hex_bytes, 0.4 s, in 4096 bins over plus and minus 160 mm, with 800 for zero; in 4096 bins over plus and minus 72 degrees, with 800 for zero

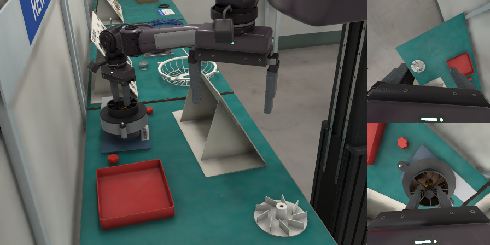R -227 592 1181, 1 100 0, -77 1 63, 40. L 68 306 595, 0 100 0, -94 0 34, 110. Base. Camera 1514, -2 50 86, 100 4 0

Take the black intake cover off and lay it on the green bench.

800800800800800800FFE800800800800800800000800800800
